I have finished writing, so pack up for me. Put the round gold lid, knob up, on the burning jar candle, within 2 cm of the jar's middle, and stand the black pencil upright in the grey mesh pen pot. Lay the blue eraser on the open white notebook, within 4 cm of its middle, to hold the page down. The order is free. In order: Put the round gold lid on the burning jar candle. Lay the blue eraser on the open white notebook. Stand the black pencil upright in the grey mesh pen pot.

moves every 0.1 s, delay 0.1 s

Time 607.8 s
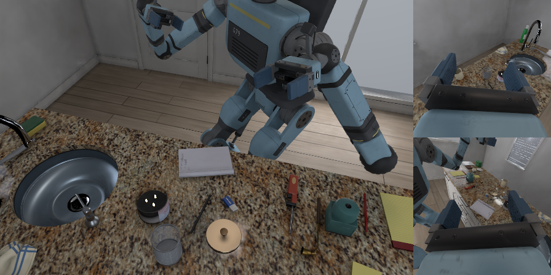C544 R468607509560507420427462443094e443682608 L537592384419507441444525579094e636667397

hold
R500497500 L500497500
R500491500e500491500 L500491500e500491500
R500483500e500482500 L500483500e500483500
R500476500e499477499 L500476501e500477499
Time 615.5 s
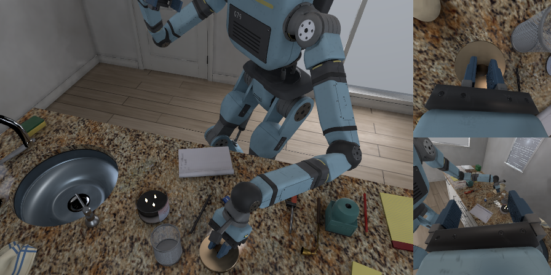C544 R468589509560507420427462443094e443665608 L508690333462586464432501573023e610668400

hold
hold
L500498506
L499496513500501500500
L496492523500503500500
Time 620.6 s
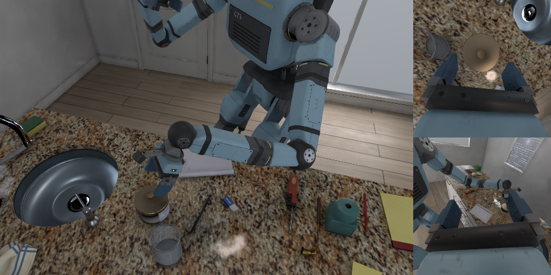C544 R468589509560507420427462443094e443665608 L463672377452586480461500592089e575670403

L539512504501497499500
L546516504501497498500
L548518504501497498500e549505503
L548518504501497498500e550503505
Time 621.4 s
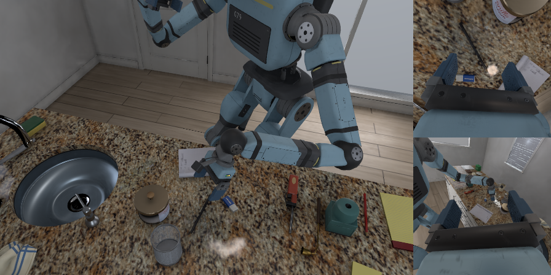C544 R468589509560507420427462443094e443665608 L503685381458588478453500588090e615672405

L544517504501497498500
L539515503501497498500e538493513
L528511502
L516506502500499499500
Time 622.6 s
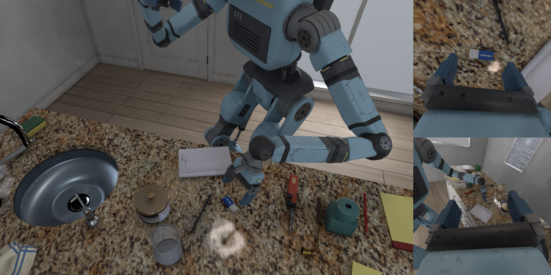C544 R468589509560507420427462443094e443665608 L524694383462589477449500586090e639668412

L490525495500499500500
L490523494
L493518495500499500500
L495513497
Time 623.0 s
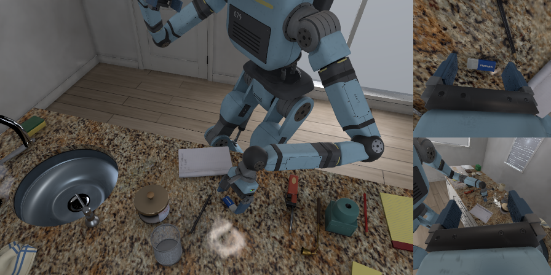C544 R468589508560507420427462443094e443665608 L520704380462590476447500585090e635672413

L496508498
L498504499
hold
hold
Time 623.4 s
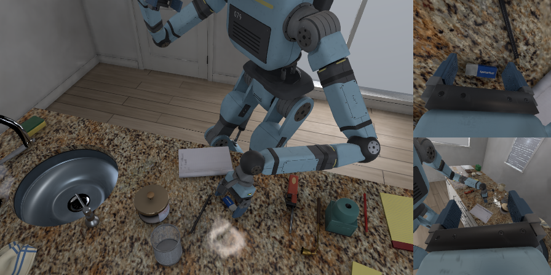C544 R468589509560507420427462443094e443665608 L518707380462590476447500585090e633673414

hold
L500500500500500500460
L500500500500500500460
L500500500500500500460
L500500500500500500460
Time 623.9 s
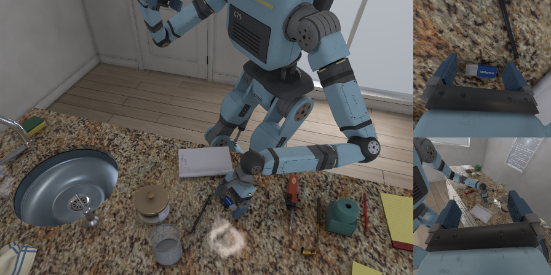C544 R468589509560507420427462443094e443665608 L518707380462590476447500585089e633673414

L500500500500500500460
L500500500500500500490
L500500500500500500490
L500500500500500500490
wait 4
L500494500
L500487500
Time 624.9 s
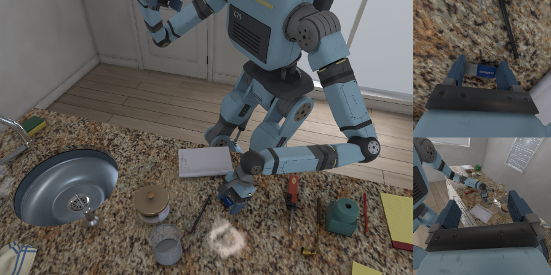C544 R468589509560507420427462443094e443665608 L518707380462590476447500585061e633673414

L500477500
L500471500
L500475500
L500483500
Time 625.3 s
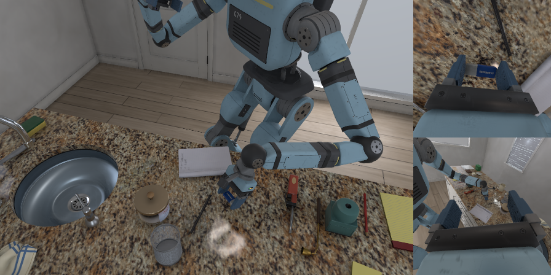C544 R468589509560507420427462443094e443665608 L518698380462589476447500585061e633671411

L500492500
L500498500
hold
hold
L498500504500498500500
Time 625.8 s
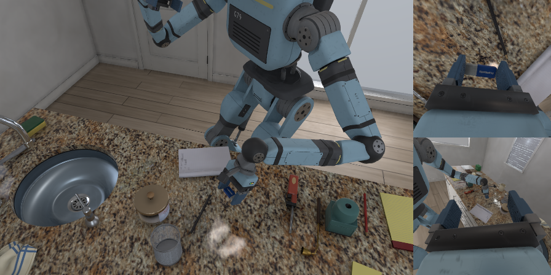C544 R468589509560507420427462443094e443665608 L518693380462590476447500585061e633669409

L496501509500495500500
L494501516500490500500
L491501523501486499500
L489501526501484499500e477524514
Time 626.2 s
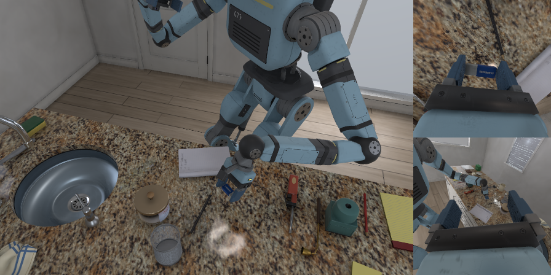C544 R468589508560507420427462443094e443665608 L517694384464590473440500580061e630672411

L488502528501484499500e476523515
L488502529501483499500e478512505
L488502529500483500500e479502494
L489502529500483500500e479499490
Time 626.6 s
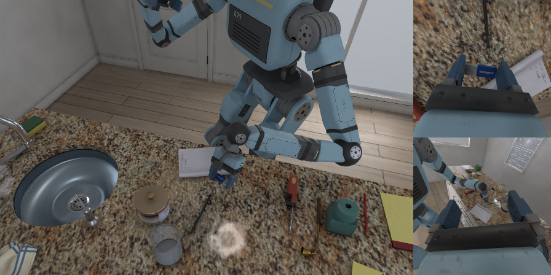C544 R468589509560507420427462443094e443664608 L512694396473590467422500562061e620680416

L489502529500483500500e476499491
L488502529500483500500e473499493
L489502529500483500500e472500495
L489502529500483500500e470500496
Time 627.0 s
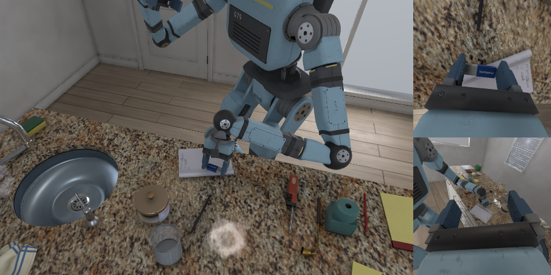C544 R468589509560507420427462443094e443665608 L507695409483590460408500539061e610680412

L489502529500484500500e469501497
L489501527500484500500e469500498
L490501525500485500500e470499498
L493501519499489500500e478499499
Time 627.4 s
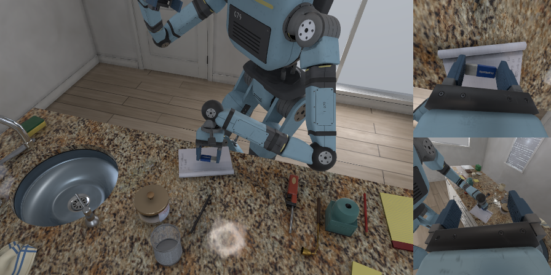C544 R468589509560507420427462443094e443665608 L502696422494590456401500514061e596681411

L496501512499494500500e487500500
L498500505500497500500e494499500
hold
hold
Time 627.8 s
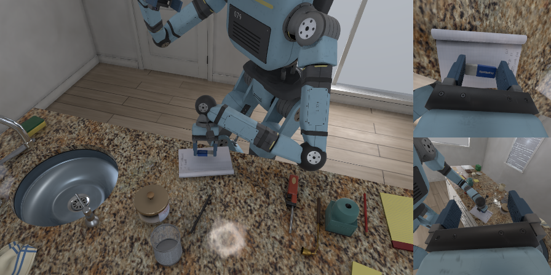C544 R468589509560507420427462443094e443665608 L500697428499589455400500503061e589680410

hold
L500507500e501496494
L500514500e502491489
L500516500e502489488
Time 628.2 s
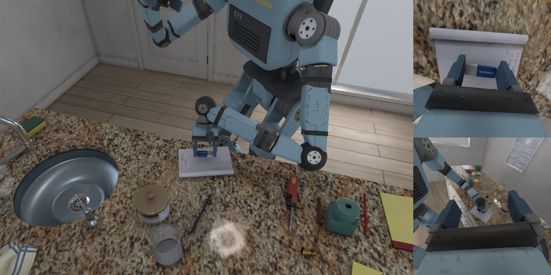C544 R468590509560507420427462443094e443665608 L500699428499589455400500503061e589679409

L500516500e501489489
L500512500e501491491
L501509501e500494494
hold
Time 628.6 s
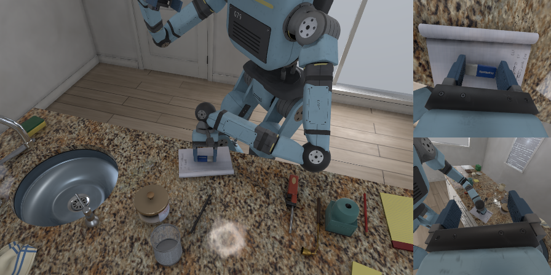C544 R468589509560507420427462443094e443665608 L500705428499589455400500503061e590675405

hold
hold
L500501499500500500520
hold
hold
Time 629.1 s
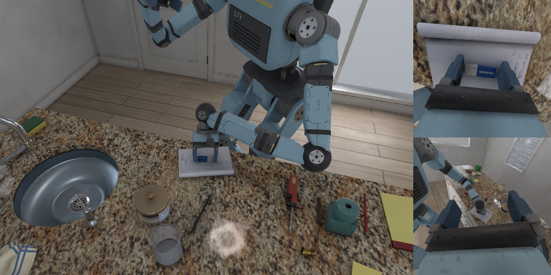C544 R468589509560507420427462443094e443665608 L500705428499589455400500503078e590674404

hold
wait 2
L499494502e497496497
L499487505e493492493
L500477508e488485487
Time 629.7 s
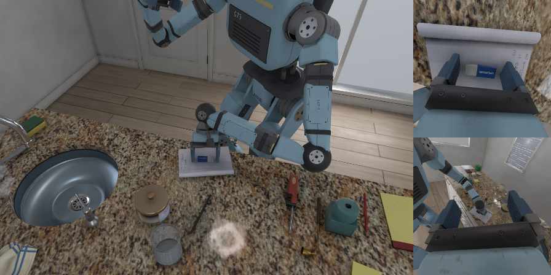C544 R468589509560507420427462443094e443665608 L500704428499589455400500503081e589673404

L500469510500500500460e483478483
L500468507500501500460e484476483
L501474501500502500460e490477484
L502485490500504500460e500475483
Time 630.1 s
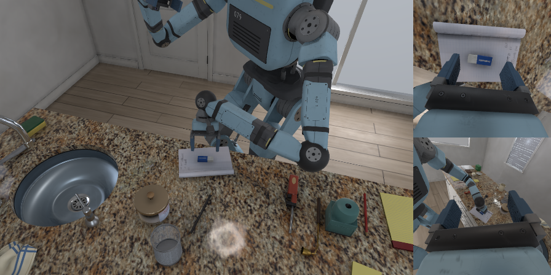C544 R468589509560507420427462443094e443665608 L500693431498589455400500503078e583665397

L502496479500506500480e510469480
L503503466499509500500e519461476
L505506457499512500500e528462478
L506507452499514500500
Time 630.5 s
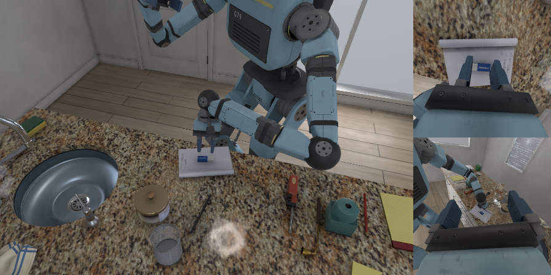C544 R468589509560507420427462443094e443665608 L501689423494589454401500513036e587651388

L505507452499514501500
L504507456499512501500
L504506463499511500500
L503504474499508500500
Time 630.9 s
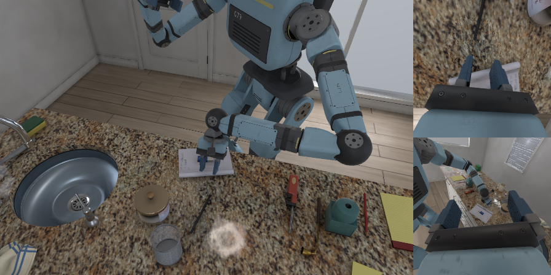C544 R468589509560507420427462443094e443665608 L503693402484588455405500533036e601640383

L502502484499504501500
hold
L500500498500501500500
hold
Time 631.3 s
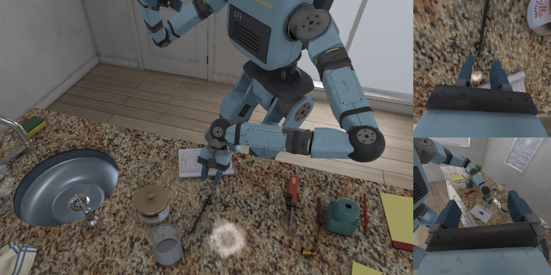C544 R468589509560507420427462443094e443665608 L504694394480587455408500540036e606636382

hold
L500504498
L499510495
L498518490
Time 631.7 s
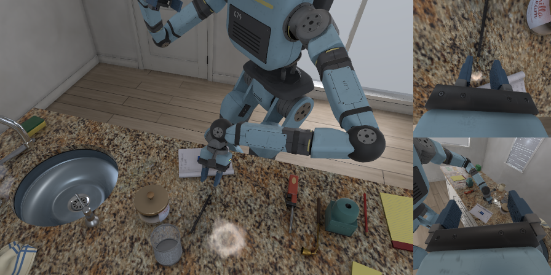C544 R468589509560507420427462443094e443665608 L504694393480587456409500541036e606636382

L498524486
L498522487
L498517491
L498512494
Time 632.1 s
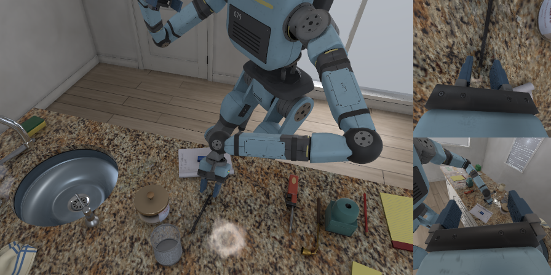C544 R468589508560507420427462443094e443665608 L503704388480588456409500541036e606639383

L498509496
hold
L500501499
hold
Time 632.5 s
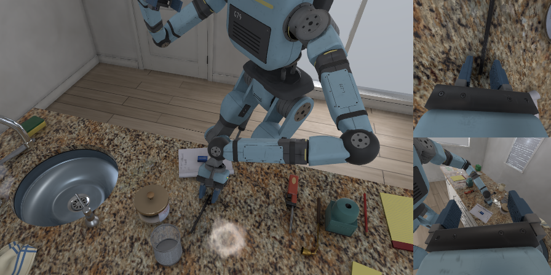C544 R468589509560507420427462443094e443665608 L502708386480587456409500541036e605641384

hold
L500500500500500500464
hold
hold
hold
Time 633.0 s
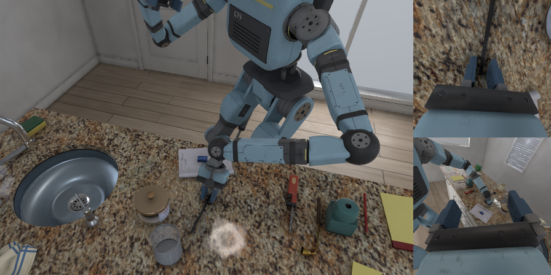C544 R468589509560507420427462443094e443665608 L502708386480587456409500541013e605641384

hold
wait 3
L500494500e499494498
L500487500
L500477500
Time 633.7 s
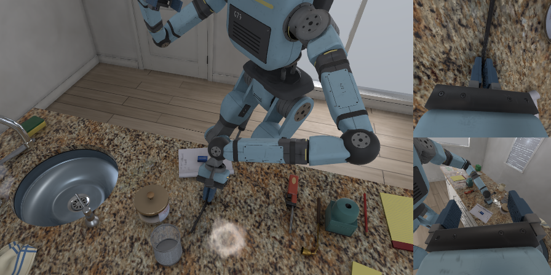C544 R468589508560507420427462443094e443665608 L502707386480587456409500541008e605639383

L500471500
L500475500
L500484500
L500492500
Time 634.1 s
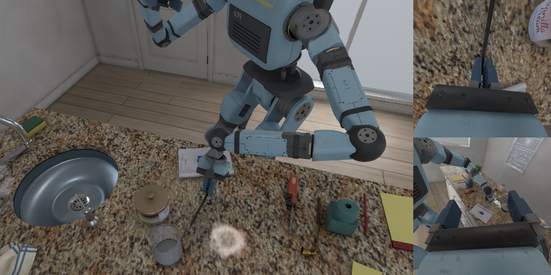C544 R468589509560507420427462443094e443665608 L502696386480587456409500541008e606635382

hold
hold
hold
L498496498501498502500
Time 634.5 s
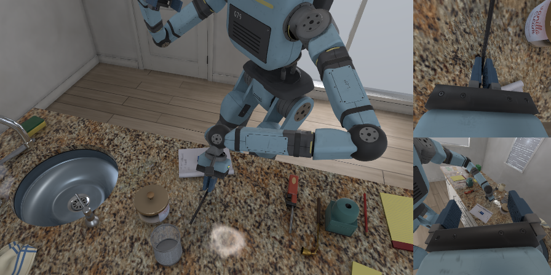C544 R468589509560507420427462443094e443665608 L502694386480587456409500541008e606635382

L496491495503496504500
L493483491506493507500
L490475487508489511500
L488470484510486514500
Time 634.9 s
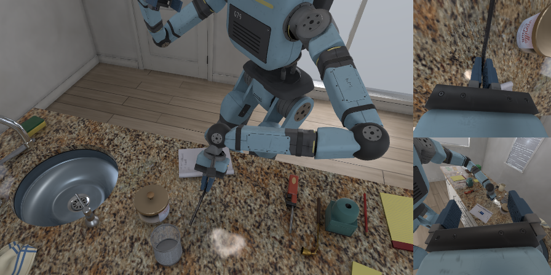C544 R468589509560507420427462443094e443665608 L500688383476588460406490532008e607633381

L486468483511485515500
L486469482512485514500
L486470482513484514500
L486473482514484514500e500493498
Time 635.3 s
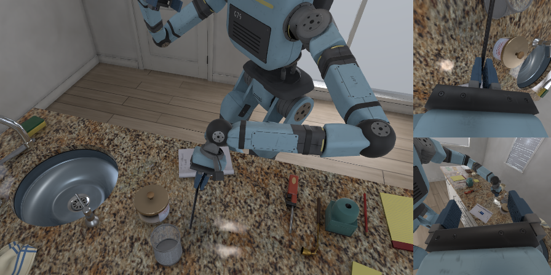C544 R468589509560507420427462443094e443665608 L494674376465588469406465506008e609630381

L486475482514485513500
L486476482515485512500
L485478483516485512500
L486480482516485512500
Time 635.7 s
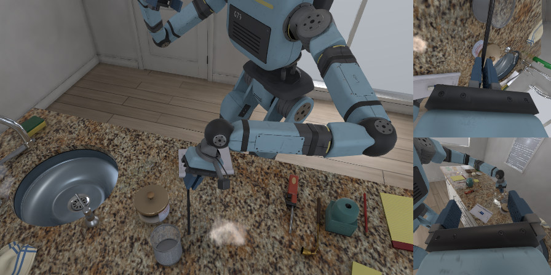C544 R468589509560507420427462443094e443665608 L487663368454587479417450474008e609628380

L486481482516485511500
L486482482517485510500
L486484483518485509500
L486485482518486508500
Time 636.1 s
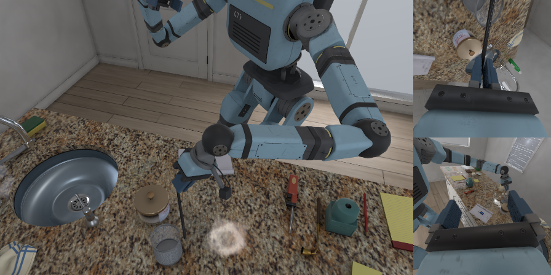C544 R468589509560507420427462443094e443665608 L481655360444582490435449443008e606630380

L486487482519486508500
L486489483520486508500
L487490482519487507500
L487493482519488506500
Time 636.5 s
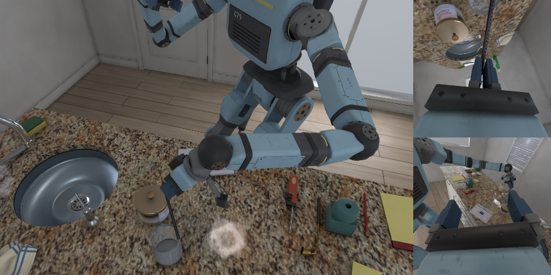C544 R468589509560507420427462443094e443665608 L475649352436576501456464418008e600632380

L486495483520488506500
L486497483521488505500
L488498484519489504500
L491498488514492503500
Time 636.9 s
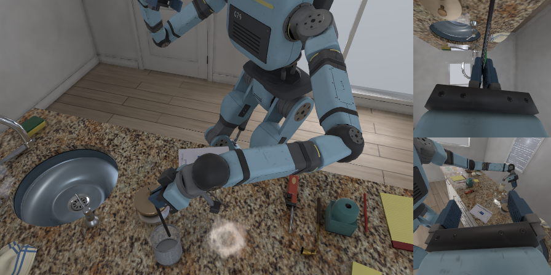C544 R468589509560507420427462443094e443665608 L469647344429569512474489404008e591635381

L495499493509495502500
L498500497504497501500
hold
hold
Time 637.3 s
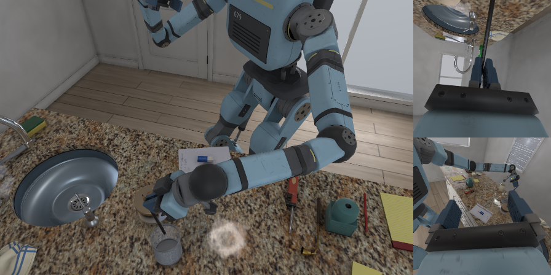C544 R468589509560507420427462443094e443665608 L467647341426566514481500402008e587637382

L500500500
hold
L499505500
L499511500
L498520500
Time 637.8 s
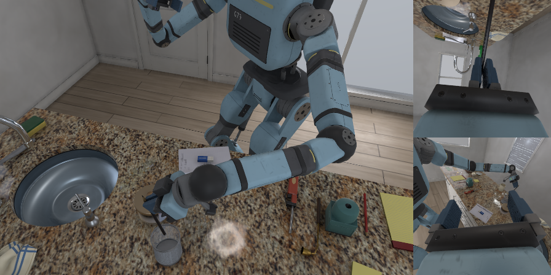C544 R468589509560507420427462443094e443665608 L467648341426566514481500402008e587637382

L498528500
L497532501
L497533501
L497531501
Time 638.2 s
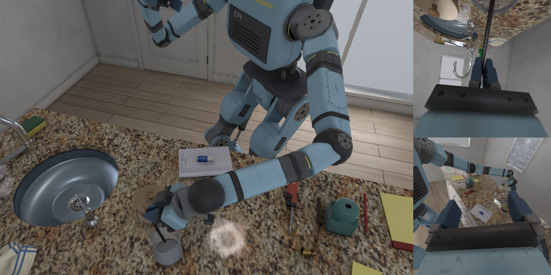C544 R468589509560507420427462443094e443665608 L466661342426566514481500402008e587641383

L498528501
L498522500
L499516500
L499512501
